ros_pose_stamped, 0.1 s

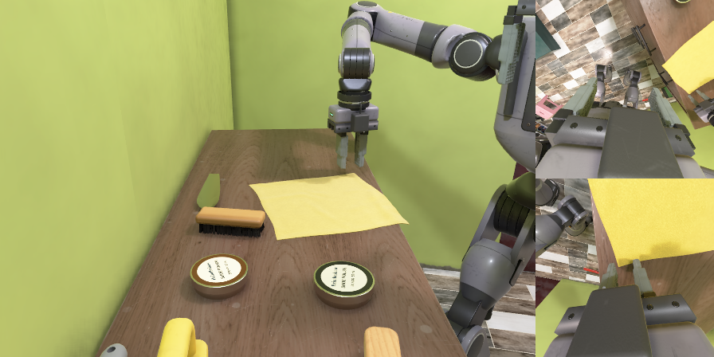R 290 -391 35, 0 0 -100, 86 -51 1, 30. L 404 -16 271, 0 0 -100, 0 -100 0, 94. Camera 1029 138 373, -63 -68 -39, -73 69 -2
right_pose: {position: {x: 0.2898, y: -0.3913, z: 0.0354}, orientation: {x: 0.869, y: 0.496, z: 0.001, w: 0.003}}
right_gripper: {position: 0.0304}
left_pose: {position: {x: 0.4036, y: -0.0159, z: 0.2713}, orientation: {x: 1.000, y: 0.001, z: 0.000, w: 0.000}}
left_gripper: {position: 0.0940}

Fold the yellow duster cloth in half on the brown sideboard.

right_pose: {position: {x: 0.2906, y: -0.3930, z: 0.0191}, orientation: {x: 0.869, y: 0.495, z: 0.006, w: 0.006}}
left_pose: {position: {x: 0.4035, y: -0.0158, z: 0.2713}, orientation: {x: 1.000, y: 0.001, z: 0.000, w: 0.000}}
